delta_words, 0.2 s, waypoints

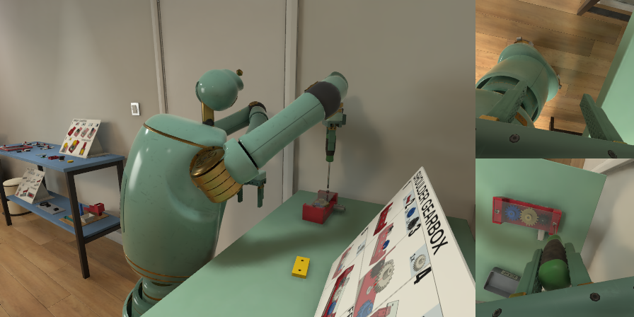R 327 172 931, 0 100 1, 15 -1 99, 29. L 37 370 916, -1 100 1, 82 1 -57, 75. Base. Camera 399, 0 22 98, 100 2 0

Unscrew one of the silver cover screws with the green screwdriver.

R right 1 away 1 cw 54 close 9 L right 0 tipaway 0
